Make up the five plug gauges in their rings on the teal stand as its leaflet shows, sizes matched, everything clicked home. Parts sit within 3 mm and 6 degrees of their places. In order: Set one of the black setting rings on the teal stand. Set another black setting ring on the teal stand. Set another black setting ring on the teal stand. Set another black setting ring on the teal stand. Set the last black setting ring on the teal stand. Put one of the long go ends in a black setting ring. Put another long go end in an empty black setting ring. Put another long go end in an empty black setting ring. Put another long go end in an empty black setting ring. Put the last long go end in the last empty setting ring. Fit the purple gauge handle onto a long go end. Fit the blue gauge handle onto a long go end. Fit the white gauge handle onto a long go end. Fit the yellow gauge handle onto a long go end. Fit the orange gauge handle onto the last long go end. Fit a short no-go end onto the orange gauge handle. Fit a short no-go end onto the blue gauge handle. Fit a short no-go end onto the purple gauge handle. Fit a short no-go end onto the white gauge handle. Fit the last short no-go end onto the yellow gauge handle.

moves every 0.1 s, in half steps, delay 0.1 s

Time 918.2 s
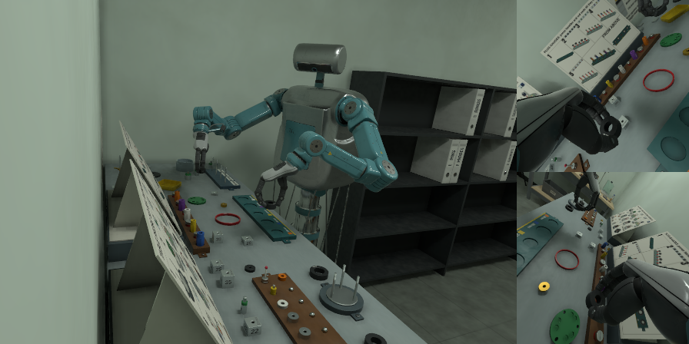C515 R455591572500600500506500400028t515523624i524567625m506566625e473562665 L524593500500600500597500523032t515479624i524430625m506433625e609568525

B522499569
B520498563
B518498555
B516498546
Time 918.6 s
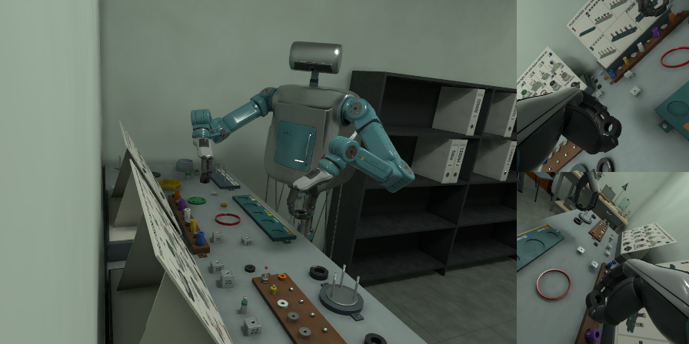C515 R464591544500600500526500403028t515523624i524567625m506566625e462562637 L546593487500600500591500542032t515479624i524430625m506433625e625568529

B512499537
B508499526
R501498502 B504500514
hold
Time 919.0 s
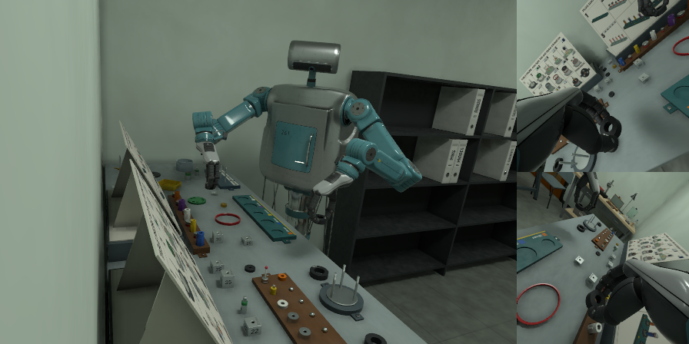C515 R470591530500600500536500407028t515523624i524567625m506566625e458562621 L558593482500600500586500551032t515479624i524430625m506433625e633568533

hold
hold
hold
hold
L489500513
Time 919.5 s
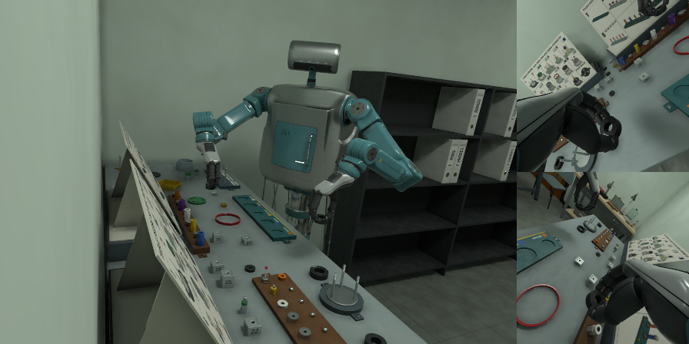C515 R470591530500600500536500407028t515523624i524567625m506566625e458562620 L558593482500600500586500552032t515479624i524430625m506433625e634568533

L478498530500504500500
L463498551500510500500
L452498567500514500500
L444500576500520500500
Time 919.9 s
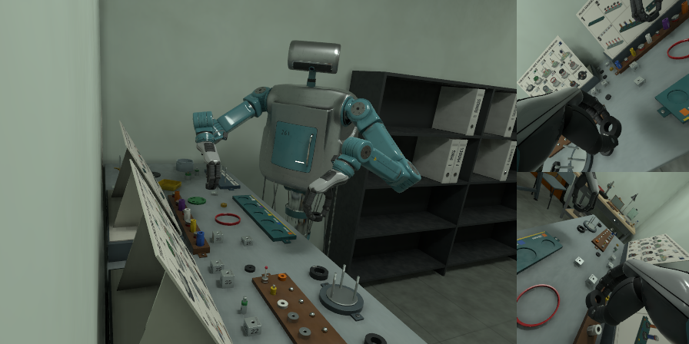C515 R470591530500600500536500407028t515523624i524567625m506566625e458562620 L554592488500600500587500549032t515479624i524430625m506433625e632569534

L441500580500522500500
L445504575500522500500
L452512567501520502500
L457522557501518502500
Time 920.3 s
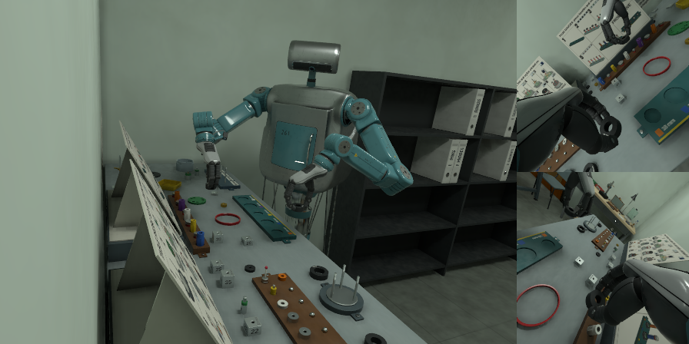C515 R470591530500600500536500407028t515523624i524567625m506566625e458562620 L542593505501600500594499535032t515479624i524430625m506433625e626573534

L463534551500516500500
L469546542500516500500
L474556534501516502500
L482562525501514502500t500483496i498511497m501507497
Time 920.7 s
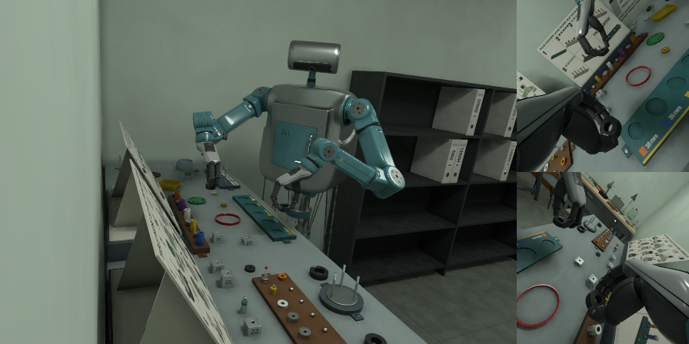C515 R470591530500600500536500407028t515523624i524567625m506566625e458562620 L533600516501600500597500523032t515479624i524430625m506433625e622577537

L490564515500512500500
L497550507500506500500
L499534503
L498516501
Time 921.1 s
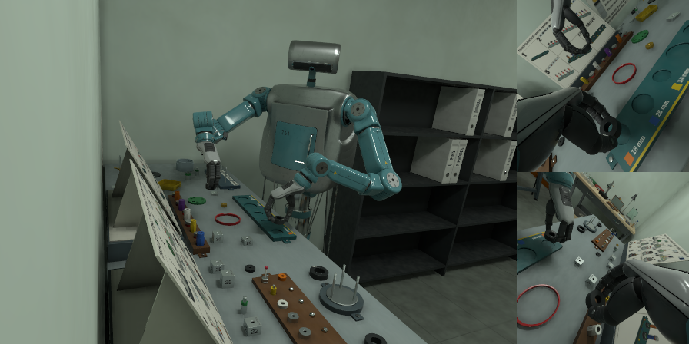C515 R470591530500600500536500407028t515523624i524567625m506566625e458562620 L531613519500600500599500515032t514479624i523431625m507432625e622581541

hold
hold
Lt503482496
hold
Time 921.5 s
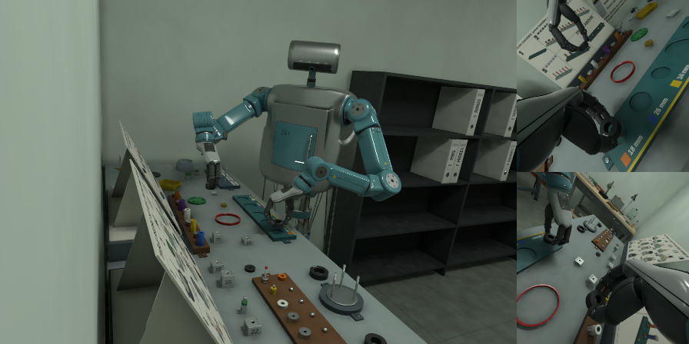C515 R470591530500600500536500407028t515523624i524567625m506566625e458562620 L530615519500600500599500515032t514479624i523431625m507432625e622582541

Rm501492497
hold
hold
L502512499
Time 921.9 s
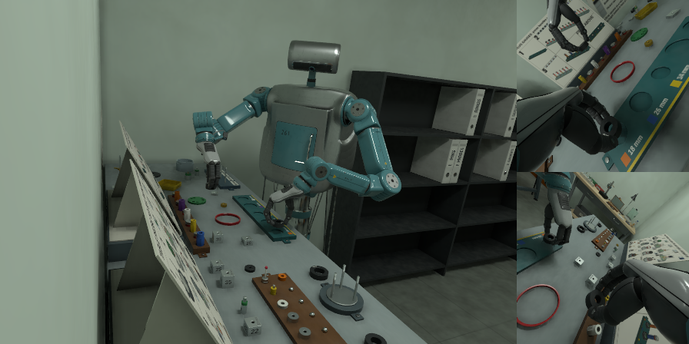C515 R470591530500600500536500407028t515523624i524567625m507566625e458562620 L530615519500600500599500515032t515479624i523431625m507433625e622582541

L502524499
L502526499
L499520498
L500516500
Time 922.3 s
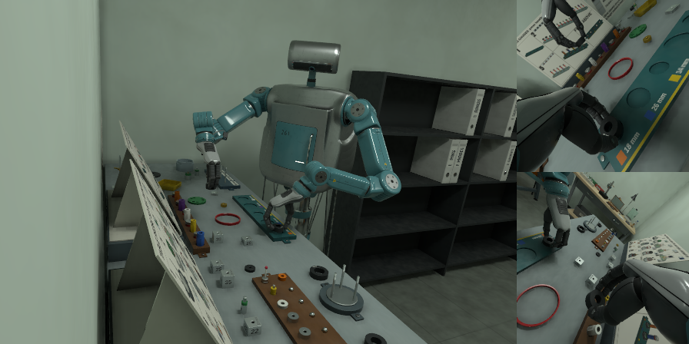C515 R470591530500600500536500407028t515523624i524567625m507566625e458562620 L531620519500600500599500515032t515479624i523431625m507433625e622582543

L500512500
L500508500
L500506500
hold
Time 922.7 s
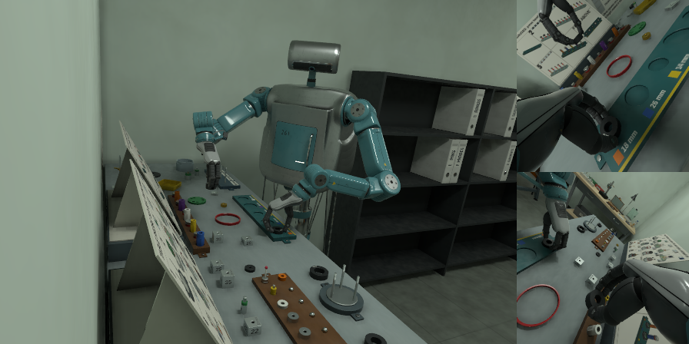C515 R470591530500600500536500407028t515523624i524567625m507566625e458562620 L531622519500600500599500515032t515479624i523431625m507433625e622583543

hold
Lm500506499
hold
hold
R515500510 Lt501491498i499505499m500503499
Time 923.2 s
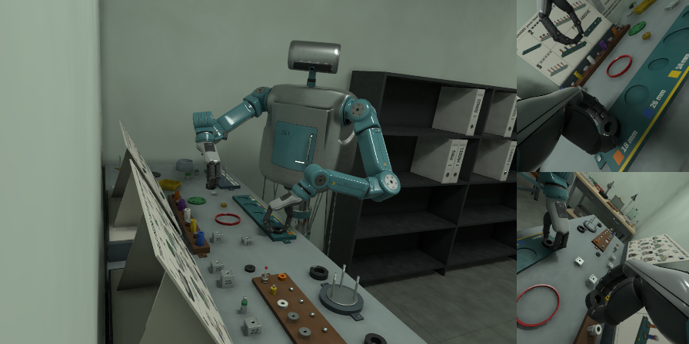C515 R470591530500600500536500407028t515523624i524567625m507566625e458562620 L531622519500600500599500515032t515479624i523431625m507433625e622583543

R536500520500498500500 Lt500499500i500500501m500500499
R560500536500492500500 L501502502t500501500i500499500m500499500
R576500548500488500500 L503498501t500501500i500498500m500498500
R586500553500484500500 L503482501t500502500i500497500m500498500
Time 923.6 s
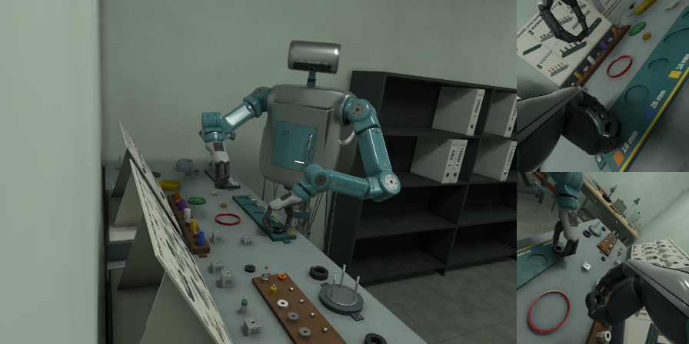C515 R480591536500600500539500408028t515523624i524567625m507566625e459565623 L530622519500600500599500515036t515481625i524430626m507431625e622583543

R590500555502482499500 L503462498t500502500i500497500m500497500
R586506553502484499500 L512442493500498500500t500507500i500492500m500490500
R579512548502486499500 L522430486500494500500t500511500i500487500m500485500
R570524542502486499500 L535430476500490500500t500515500i500484500m500482500e521478485
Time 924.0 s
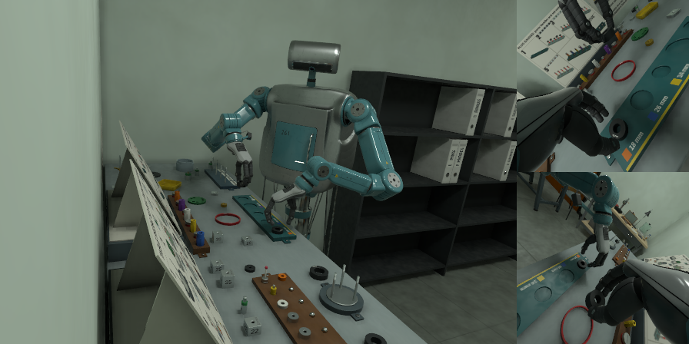C515 R498592547500600500550500413028t515523624i524567625m507566625e460571628 L532612518500600500599500516047t515485625i524423626m507424625e623581541

R562536537500486500500 L546440465500486500500i500488500m500487500
R552548532500486500500 L558454453502482499500
R541558524501488497500 L565464442502480499500
R528568516501490497500 L567474426500478500500
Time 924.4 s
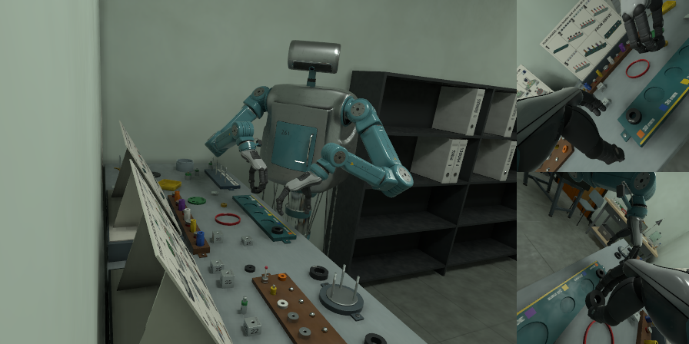C515 R511600555500600500558500419028t515523624i524567625m507566625e464577632 L543600510500600500596500527075t515498625i524409626m507408625e629575538

R519572512500490500500 L565484414500476500500i500499500
R509558506 L555494406500476500500
R502538503 L544500399499478498500
R500518500t503517496i498491498m499492496 L532506394499478498500
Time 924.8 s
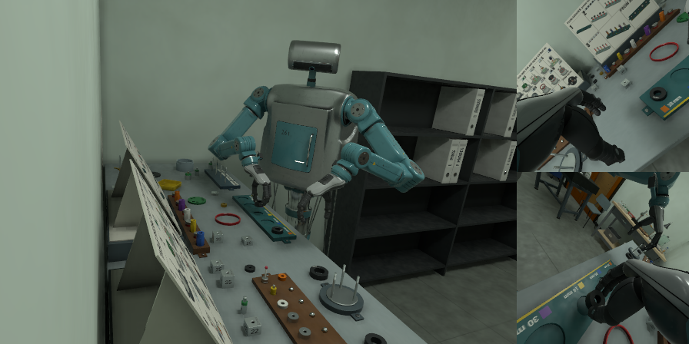C515 R514613557500600500562500422028t515523624i524567625m507566625e467582637 L556597491499600500590500543076t515499625i524408626m507408625e637569536

R500506500 L522514393499476498500
L510524400498478501500
L501532410498480501500
L496542428499486498500
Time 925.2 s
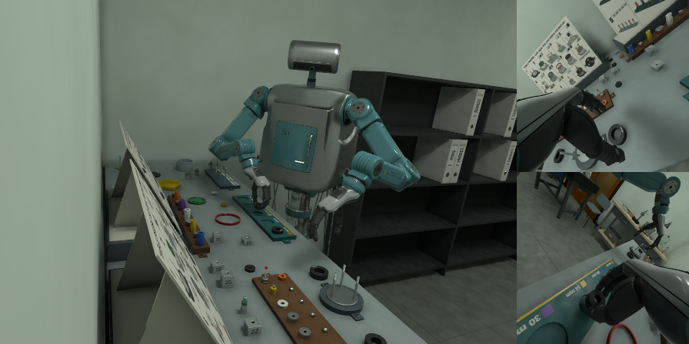C515 R514615557500600500562500422028t517523624i523567625m506566624e467582637 L560601469499600501582500557076t515499625i524408626m507408625e631568532

L494548448499492498500
L494542471497496499500
L495534489
Rt500517496m500493498 L498520497
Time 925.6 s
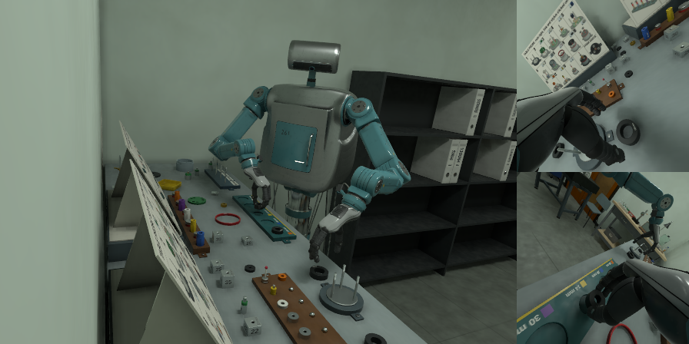C515 R514615557500600500562500422028t517523624i523567625m506566624e467582637 L559611459500600501578500562076t515499625i524408626m507408625e622569529

hold
hold
hold
hold
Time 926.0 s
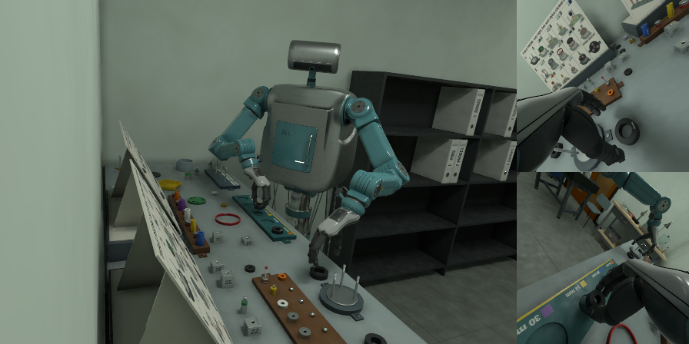C515 R514615557500600500562500422028t516523624i523567625m506566625e467582637 L559612459500600500579500562076t515499625i524408626m507408625e621569529

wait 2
R502512499 L495516508t500496500i500503500m500505500
R502524499 L489534513
R502526499 L489550513t500496500i500503500m500505500
R500522500 L494554509t500496500i500503500m500505500
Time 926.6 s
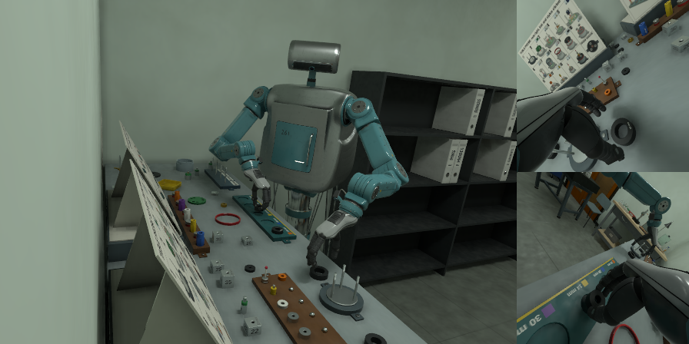C515 R514618557500600500562500422028t516523624i523567625m506566625e468583638 L558615460500600500579500562071t515496625i524410626m507412625e621570531

R500516500 L496542505t500496500i500503500m500505500
R500512500 L498522501t500496500i500503500m500505500
R500508500 L500508500t500496500i500503500m500505500
R500508500 Lt500496500i500504500m500505500
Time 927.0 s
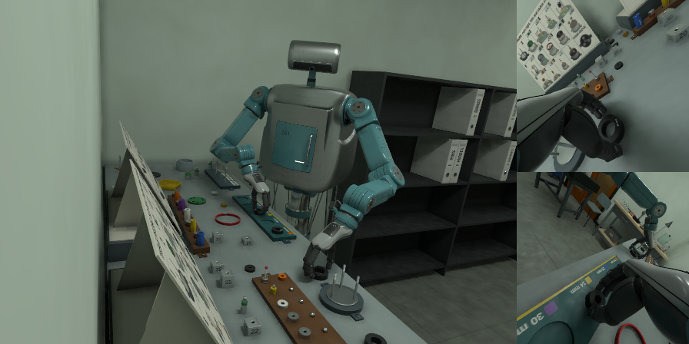C515 R514621557500600500562500422028t516523624i523567625m506566625e469584639 L557624461500600500579500562062t515492625i524413626m507417626e619573532

Lt500496500m500505500
Rt500517496 Lt500496500i500504500m500505500
Lt500496500i500504500m500505500
Lt500496500i500504500m500501500
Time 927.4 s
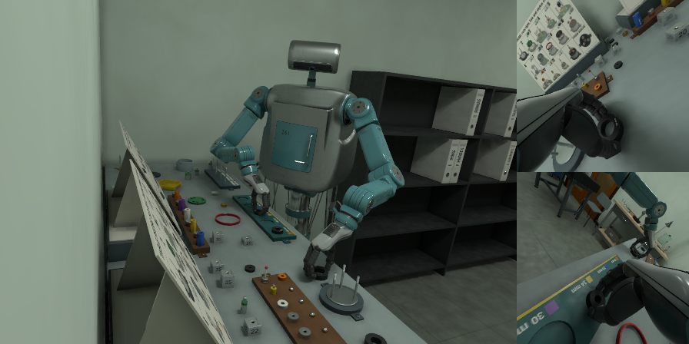C515 R514622557500600500562500422028t516523624i523567625m506566625e469584639 L557624461500600500579500562052t515487625i524418626m507423626e619573532

Lt500501500i500505500
Li500505500
Li500506500
Li500503500
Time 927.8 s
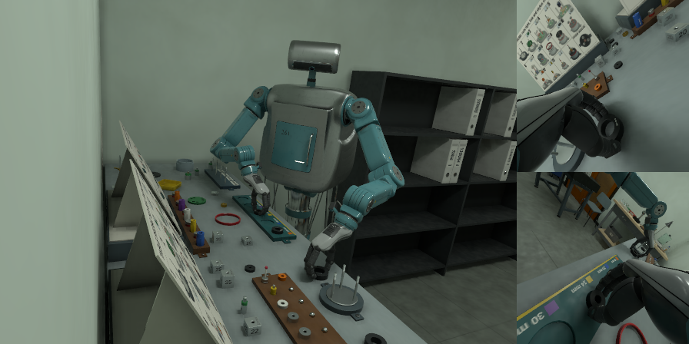C515 R514622557500600500562500422028t516523624i523567625m506566625e469584639 L557624461500600500579500562049t515487625i524423626m507423626e619573532

Lt500493499i500503499m500504499
Lt501486498i500505498m500507498
Lt501481497i499508498m500509497
hold
Lt501482498i499510499m499509498
hold
Lm500509498
hold
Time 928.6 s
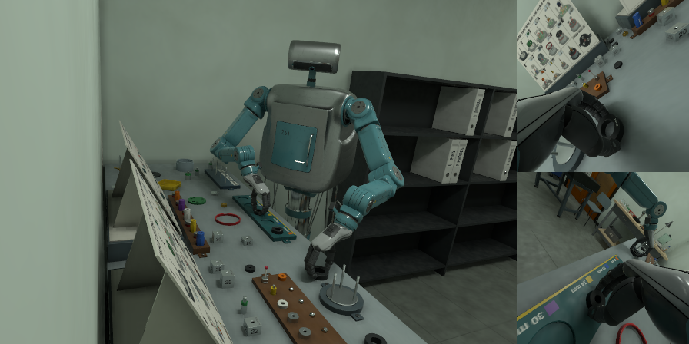C515 R514622557500600500562500422028t516523624i523567625m506566625e469584639 L557624461500600500579500562045t515485625i524426626m506426625e619573532

hold
Rt499509499i500495499m500496499 L500482500
R501502502t500499500i500499500m500499500 L499464503
R501500502i500501500m500501500 L495448508
R500496500t500499500i499502500m500502500 L492440517500502500500
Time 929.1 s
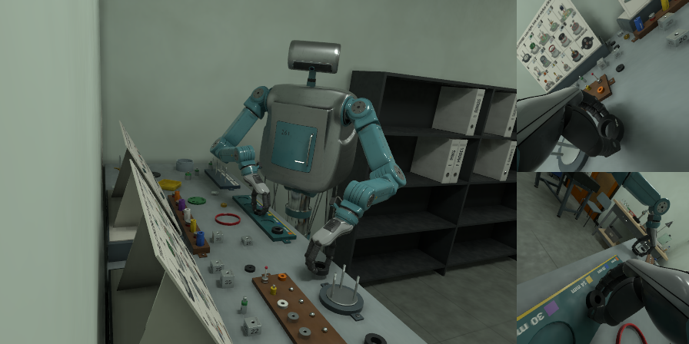C515 R515622557500600500562500422031t515521625i524567625m506567625e469584639 L557619462500600500578500562045t515486625i524426626m507426625e620572532

R498482501t500499500i500503500m500503500 L485438530500506500500
R497462502t500498500i500503500m500503500 L483444541500510500500
R486450504t500493500i500509500m500510500 L479452550500516500500
R474446504500502500500t500488500i500513500m500514500 L474458558500520500500
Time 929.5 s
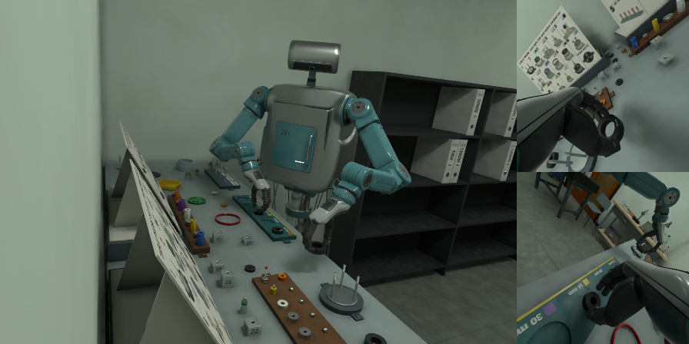C515 R514616557500600500562500422036t515519625i524571626m506570625e468583638 L554607469500600499582500557045t515486625i524426626m507426625e624571531

R460450508500506500500t500484500i500517500m500517500 L469464568503526501500
R449454512500510500500t500489500m500513500 L465468577503530501500
R433458517502514499500 L461474587502532499500
R418462519500520500500 L458478593500532500500
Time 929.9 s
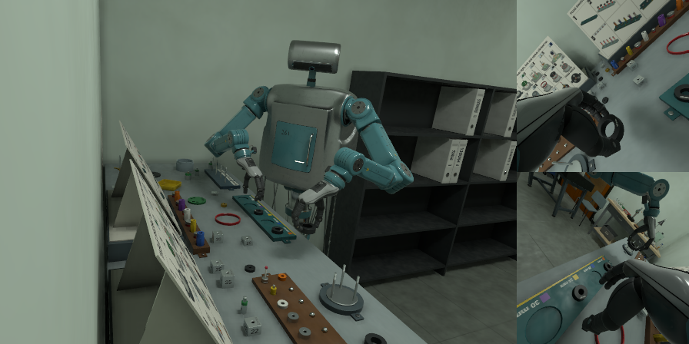C515 R505606559500600499558500419070t515504625i524589626m506589626e462579640 L547599484500600500591500540045t515486625i524426626m507426625e626570532

R407470524500528500500 L456482597501534502500
R400476528500534500500 L455488600502534499500
R396482533500536500500 L455492600502534499500
R394486534503536501500 L457494599500534500500
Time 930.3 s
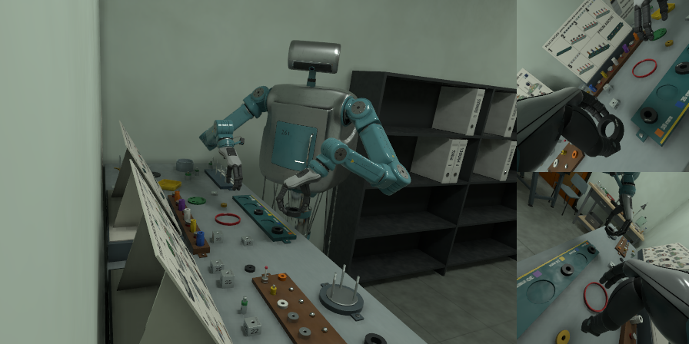C515 R484599565500600499539499408072t515503625i524590626m506590625e454574650 L538596505501600500599500517045t515486625i524426626m507426625e624572533

R395490536503536501500 L455496600501536502500
R396494537500536500500 L454498598503536501500e458522507
R396496537500536500500 L455500600502534499500
R397498539501538502500 L455504600500534500500
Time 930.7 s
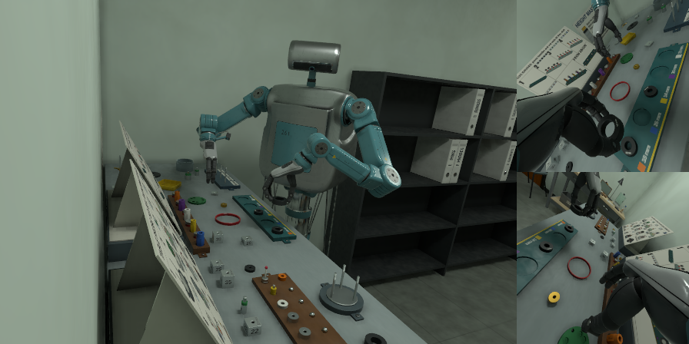C515 R459597573501600500510500400072t515503625i524590626m506590625e448568666 L527596529500600500599500487045t515486625i524426626m507426625e614577534

R398498541501538502500 L456506597500534500500
R399500545500536500500 L457508599503534501500
R399500545500536500500 L457512599503534501500
R400500547501536502500 L458516596500534500500
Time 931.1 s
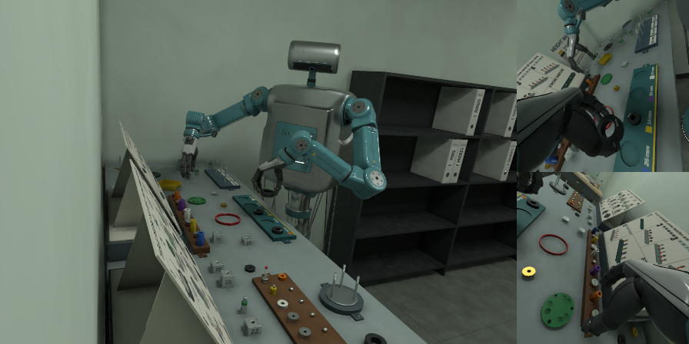C515 R439597582501600500485500401072t515503625i524590626m506590625e446564675 L519598548500600500594500466045t515486625i524426626m507426625e606579536

R401500549501536502500 L461522589500532500500
R402500550498538501500 L464526580500526500500
R404500554498538501500 L469530568501520502500
R405500555501536502500 L474534558501516502500
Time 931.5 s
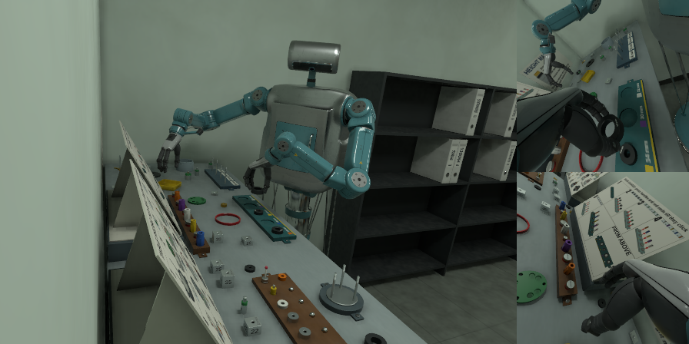C515 R418597592500600499459500409072t515503625i524590626m506590625e446558683 L510603567500600500584499446045t515486625i524426626m507426625e594582541

R405502555501536502500 L482540544500510500500
R405502555500536500500 L488544533500506500500
R407504559500536500500 L491540520
R408504561501538502500 L496530509
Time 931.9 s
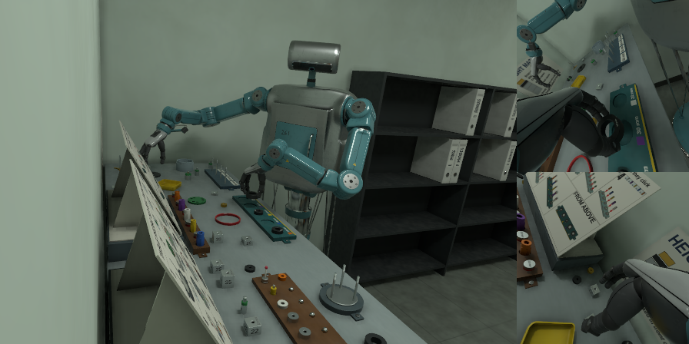C515 R397597604501600500436500423072t515503625i524590626m506590625e445554688 L507612575500600500580499440045t515486625i524426626m507426625e590585546

R409508562501538502500 L499516503
R409508562501536502500
R412512563501534502500 L500500500
R415518564501532502500
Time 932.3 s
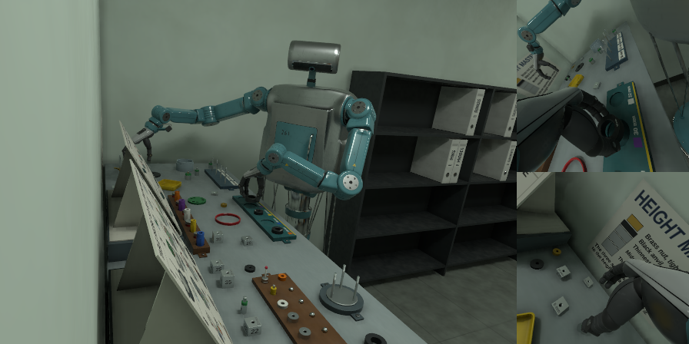C515 R378599618500600500418500443072t515503625i524590626m506590625e445553687 L506615576500600500580500440045t515486625i524426626m507426625e591586547

R421524562501526502500 Lt502482497i498509498m500508498
R429528557501518502500
R444534543501510502500
R459538532501506502500
